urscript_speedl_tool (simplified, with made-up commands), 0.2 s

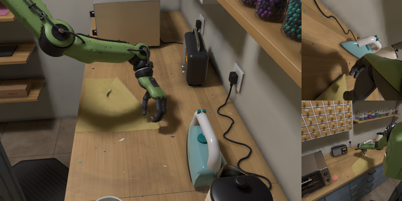R -1 649 791, -23 91 -34, 77 -5 -64, 44, tips 15 17 124, 21 76 125, 4 76 125, -13 77 122. Camera 692, 0 59 80, 100 0 0

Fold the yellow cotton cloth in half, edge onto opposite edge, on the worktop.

speedl(in_tool([0.021, -0.008, 0.075, -0.06, 0.20, -0.08]), a=5)
rq_move(139)
set_thumb([0.000, 0.000, 0.000])
set_index([0.000, 0.000, 0.000])
set_middle([0.000, 0.000, 0.000])
set_ring([0.000, 0.000, 0.000])
